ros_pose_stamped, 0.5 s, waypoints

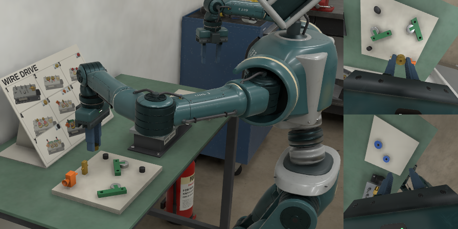R 387 -332 186, 0 0 -100, -77 -64 0, 45. L 478 341 118, 0 0 -100, -6 100 0, 25. Base. Camera -234 1415 791, 37 -83 -41, -91 -42 3
right_pose: {position: {x: 0.3867, y: -0.3319, z: 0.1862}, orientation: {x: -0.905, y: 0.425, z: 0.001, w: 0.002}}
right_gripper: {position: 0.0445}
left_pose: {position: {x: 0.4784, y: 0.3409, z: 0.1184}, orientation: {x: -0.028, y: 1.000, z: 0.002, w: 0.001}}
left_gripper: {position: 0.0245}
base: {forward: 0.0000, left: 0.0000, turn_left: 0.000}

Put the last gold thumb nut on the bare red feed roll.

right_pose: {position: {x: 0.3867, y: -0.3318, z: 0.1862}, orientation: {x: -0.905, y: 0.425, z: 0.001, w: 0.002}}
left_pose: {position: {x: 0.4514, y: 0.1963, z: 0.1250}, orientation: {x: -0.309, y: 0.951, z: -0.001, w: 0.001}}
left_gripper: {position: 0.0000}
